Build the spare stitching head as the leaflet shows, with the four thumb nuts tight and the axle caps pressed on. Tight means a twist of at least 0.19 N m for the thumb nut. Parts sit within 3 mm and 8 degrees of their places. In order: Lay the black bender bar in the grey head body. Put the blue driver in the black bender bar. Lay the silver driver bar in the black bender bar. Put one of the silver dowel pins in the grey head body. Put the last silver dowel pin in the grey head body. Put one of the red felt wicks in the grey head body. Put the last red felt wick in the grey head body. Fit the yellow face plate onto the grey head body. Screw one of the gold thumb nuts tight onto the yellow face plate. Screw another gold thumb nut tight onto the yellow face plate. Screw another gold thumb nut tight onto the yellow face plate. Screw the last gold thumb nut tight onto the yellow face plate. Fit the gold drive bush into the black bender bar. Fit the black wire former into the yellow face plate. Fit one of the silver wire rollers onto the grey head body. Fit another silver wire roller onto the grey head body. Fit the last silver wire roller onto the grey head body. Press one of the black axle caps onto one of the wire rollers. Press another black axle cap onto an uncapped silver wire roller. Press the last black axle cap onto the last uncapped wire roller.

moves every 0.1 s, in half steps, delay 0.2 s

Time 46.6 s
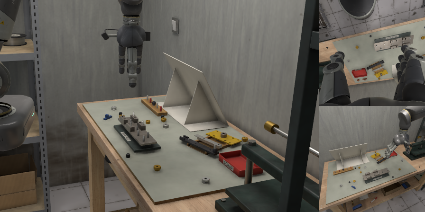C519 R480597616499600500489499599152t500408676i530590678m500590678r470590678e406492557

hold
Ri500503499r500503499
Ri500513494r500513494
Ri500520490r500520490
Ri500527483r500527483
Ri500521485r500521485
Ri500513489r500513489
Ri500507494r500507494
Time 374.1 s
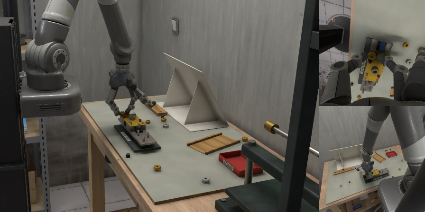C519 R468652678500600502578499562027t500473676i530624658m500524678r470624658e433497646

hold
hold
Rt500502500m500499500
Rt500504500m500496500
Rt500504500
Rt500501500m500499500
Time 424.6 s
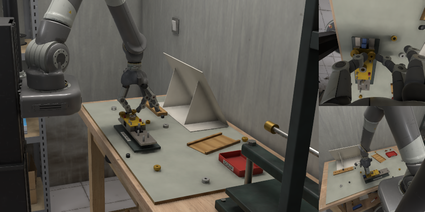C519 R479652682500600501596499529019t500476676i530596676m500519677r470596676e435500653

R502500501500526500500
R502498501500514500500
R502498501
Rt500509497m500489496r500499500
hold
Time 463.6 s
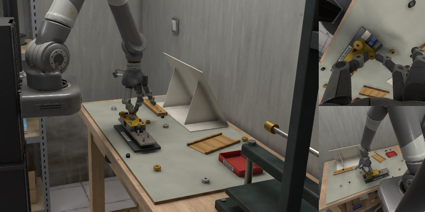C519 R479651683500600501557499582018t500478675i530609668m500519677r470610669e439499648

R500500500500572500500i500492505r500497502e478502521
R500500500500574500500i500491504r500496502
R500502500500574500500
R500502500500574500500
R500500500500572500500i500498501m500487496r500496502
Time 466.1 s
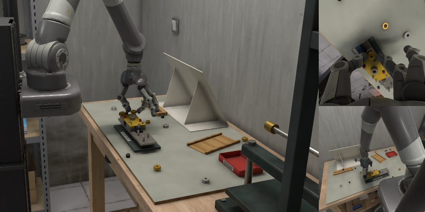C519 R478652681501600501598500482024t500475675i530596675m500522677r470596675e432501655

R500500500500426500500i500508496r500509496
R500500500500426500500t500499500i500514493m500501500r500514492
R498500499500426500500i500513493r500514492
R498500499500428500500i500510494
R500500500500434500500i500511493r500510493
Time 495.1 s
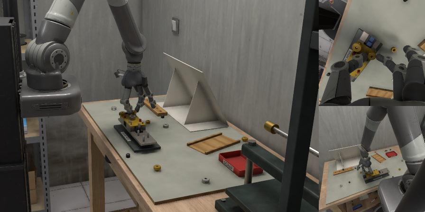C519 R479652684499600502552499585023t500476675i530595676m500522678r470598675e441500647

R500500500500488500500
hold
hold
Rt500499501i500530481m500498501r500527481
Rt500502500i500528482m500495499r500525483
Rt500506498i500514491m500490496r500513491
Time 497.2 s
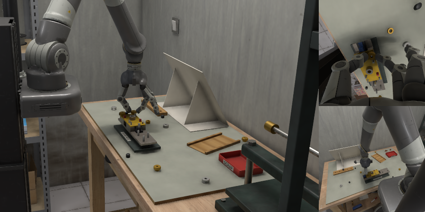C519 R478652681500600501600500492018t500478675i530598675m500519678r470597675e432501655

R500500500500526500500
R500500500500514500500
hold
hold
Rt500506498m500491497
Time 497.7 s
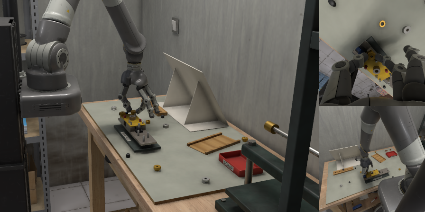C519 R478652681501600501593500464018t500478675i530595676m500519678r470594676e431501657

Rt500502499m500497499
Rt500499500m500501500
Rt500498500m500502500
Rt500498500
hold
R500500500500498500500
R500500500500488500500
R500498500500474500500
R500498500500460500500
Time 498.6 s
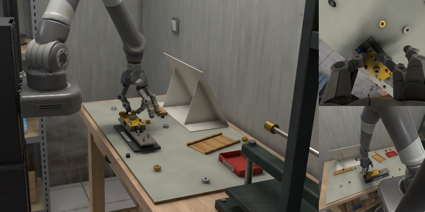C519 R478652681501600501594500466023t500475675i530595676m500522678r470594676e431501656

R500500500500448500500t500501500
R500500500500436500500
R500500500500428500500
R501500498500426500500i500504498m500501500r500504498
R501500498500428500500i500505497r500506497
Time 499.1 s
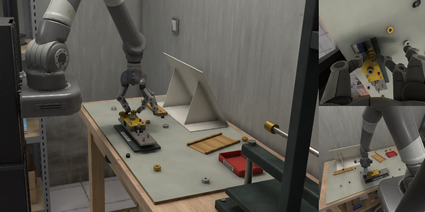C519 R479652682500600501599500515023t500476675i530595676m500522678r470594676e435500653

R500500500500428500500i500505498r500505498
R500500500500428500500
R500500500500436500500
R500500500500446500500
R500500500500460500500
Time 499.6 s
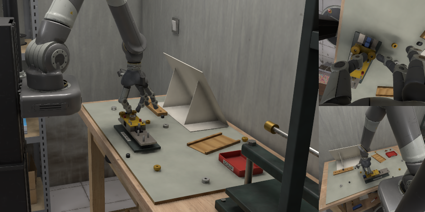C519 R479652683500600501565499576024t500476675i530601673m500523678r470600674e440500648

R500500500500474500500
R501500498500486500500
hold
Ri500503498r500503498
Rt500499500i500513492r500513492
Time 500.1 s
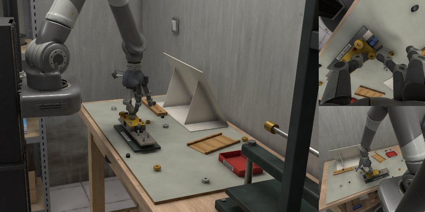C519 R480652684499600501541499591024t500476675i530601674m500523678r470600674e441500647

Rt500503500i500523484m500497500r500524483
Rt500502500i500518487m500496499r500519487
Ri500511491m500497500r500512491
Ri500503497m500496499r500503498
Rt500505498i500496503m500491497r500495504
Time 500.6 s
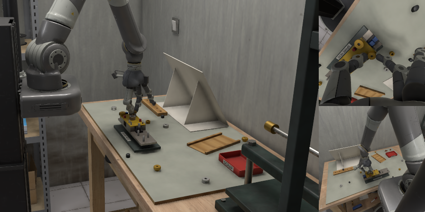C519 R480652684499600501541499591021t500477675i530622659m500521678r470622659e441500647

Rt500508497i500493506m500486495r500493506
R498500499500502500500i500492506r500492506
R498498499500512500500t500508497i500492506r500492506
R498498499500526500500i500492506r500492506
R498500499500540500500t500508498i500492505m500487495r500492505
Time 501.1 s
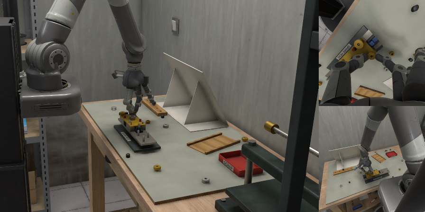C519 R480652684500600501543499590018t500478675i530616664m500520677r470616664e441500647

R500500500500554500500i500492505r500492505
R500500500500564500500i500492505r500492505
R500500500500570500500i500492505r500492505e480500520
R500500500500574500500i500492504r500493504e478502521
R500500500500574500500e481502518
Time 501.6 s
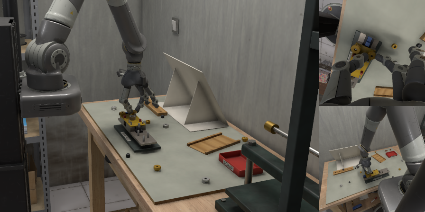C519 R479652683500600501581500559018t500478675i530604672m500520677r470604672e437500651

R500500500500574500500e482502516
R500500500501572498500i500497501e482502516
R500500500501564498500e482502516
R500500500500554500500
R500500500500540500500
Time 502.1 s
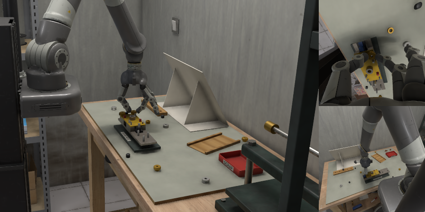C519 R478652681501600501600499492018t500478675i530596676m500519677r470599675e432501655

R500500500500528500500
hold
R502500501500502500500
hold
hold
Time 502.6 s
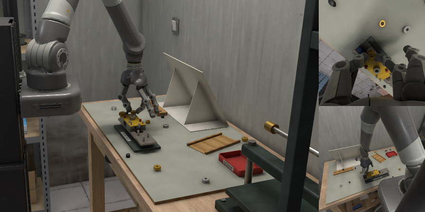C519 R477652681501600501593500464018t500478675i530595676m500519677r470599675e430501657

Rt500506498m500491497r500499500
Rt500502499m500497499r500499500
Rt500499500m500501500r500501500
Rt500498500m500502500r500501500
hold
Rt500499500
R498500499500498500500
R498500499500488500500
R500502500500476500500
R500502500500460500500
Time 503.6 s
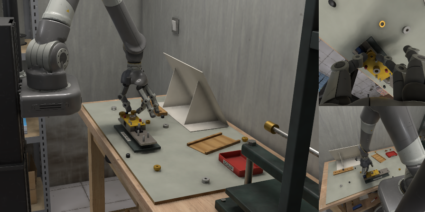C519 R478652681501600501594500465022t500476675i530595676m500522678r470599675e430501657

R500500500500448500500
R500500497500436500500
R501500498500428500500
R500500500500426500500
R500500500500428500500
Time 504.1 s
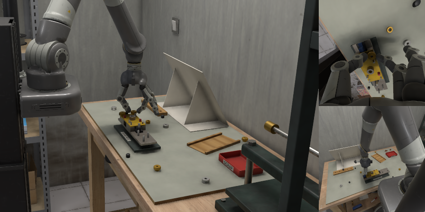C519 R479652682500600501599500514023t500476675i530595676m500522678r470599675e435500653

R500500500500428500500
R500500500500428500500
R500500500500436500500
R500498500500446500500
R500498500500460500500
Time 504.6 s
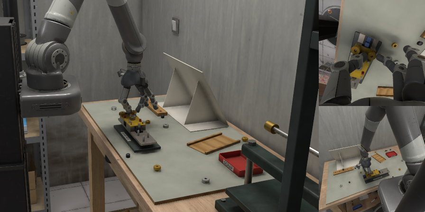C519 R479652683500600501570499571023t500476675i530595676m500522678r470599675e439500649

R500500500500472500500
R500500500500486500500
hold
hold
Rt500503501i500530481m500497501r500526482
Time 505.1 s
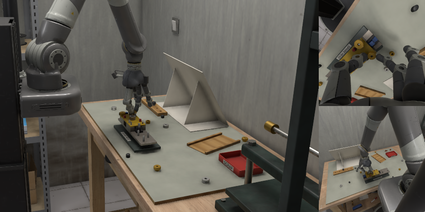C519 R479652684499600501541499591023t500476675i530595676m500522678r470599675e441500647

Rt500502500i500528482m500495499r500524483
Rt500506498i500514491m500490496r500512491
Rt500508497i500495504m500486495r500498502
R501500498500504500500i500492506m500488495r500495504
R500500497500512500500t500509497i500492506m500487495r500496503
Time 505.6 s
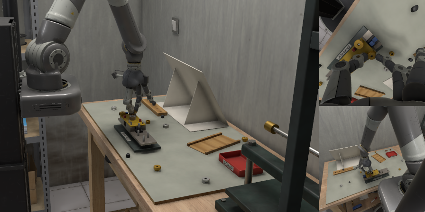C519 R479652684499600501542499591019t500477675i530619662m500520677r470616665e441500647

R498500499500524500500i500492505r500495503
R500500500500540500500i500492505r500496503
R501500498500554500500i500492505r500497502
R500500500500564500500i500493504r500496503
R500502500500570500500i500495503r500498501
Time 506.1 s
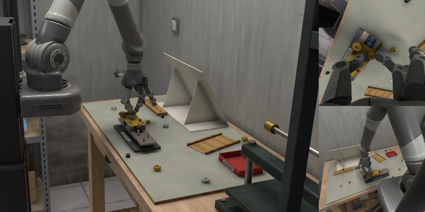C519 R479652683500600501567499574018t500478675i530605672m500519677r470609669e439500649

R500500500500574500500
R500500500500574500500
R500502500500572500500i500499500m500487496r500497501
R500500500500572500500r500496502e477504520
R500500500500564500500i500499500r500495503e478504518
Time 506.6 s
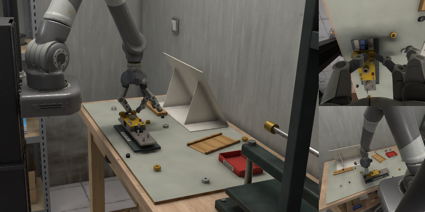C519 R479652682500600501599500512018t500478675i530600675m500519677r470606671e435500653

R500502500500554500500i500497501r500494503e485504516
R500502500500542500500
R500500500501528498500i500497501
Ri500498501r500497501
R500502500500502500500
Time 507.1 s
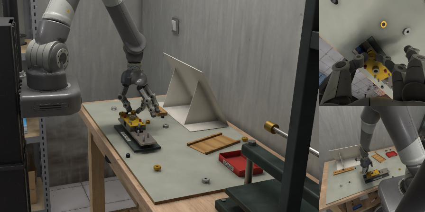C519 R478652681501600501594500465018t500478675i530596676m500519677r470598675e430501657

Rr500497501
hold
R500500500
hold
Rt500508498m500488496
Rt500504499i500503499m500494498r500503499
R500500500t500503499i500508496m500495498r500508496
Ri500510495r500510495
Ri500509495m500494498r500510495
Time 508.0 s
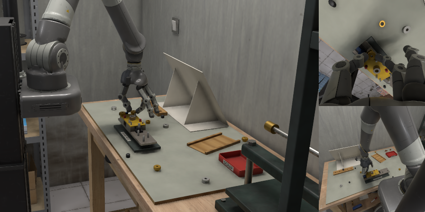C519 R477652681501600501593500464018t500478675i530597676m500520678r470596676e430501657

Ri500507496r500507496
hold
Rt500502499i500499500m500498499r500499500
Rt500499500i500497502m500501500r500497502
Rt500498500i500497502m500502500
Rt500498500m500502500
hold
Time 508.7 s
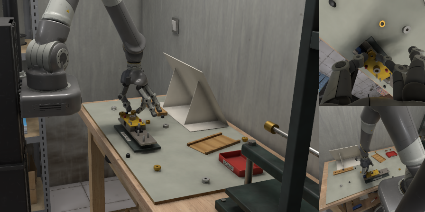C519 R477652681501600501593500464022t500476675i530605671m500522678r470605671e430501657

hold
R500500500500492500500
R500502500500480500500
R500502500500466500500t500499500i500509494r500509494
R500500500500452500500i500510493r500510493
R501500498500440500500
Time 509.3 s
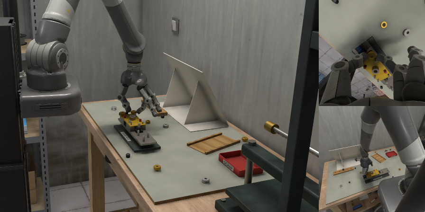C519 R478652681501600501598500479024t500475675i530606671m500523678r470606670e432501656

R500500500500432500500i500506496r500505496
R500500500500428500500i500507495m500501500r500507495
R500500500500428500500i500508494r500508494
R500500500500428500500i500506495r500507495
R500500500500426500500i500504496r500504496
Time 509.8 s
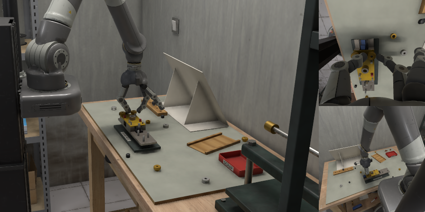C519 R479652682500600501590499543025t500475675i530620661m500523678r470620661e436500651

R500498500500432500500i500503497r500502498
R501498498500442500500i500502498r500501499
R501500498500454500500r500503497
R500500500500468500500r500505496
R500500500500482500500
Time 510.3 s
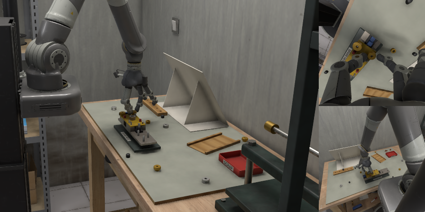C519 R479652684499600501549499587025t500475675i530624657m500524678r470621660e440500647

Rr500503497
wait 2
Rt500504500m500496500
Rt500502500i500499501m500496499r500499501
Rt500500501i500501500m500500501r500501500
Rt500501500m500498500r500500501
Rt500505499i500497503m500492498r500497503
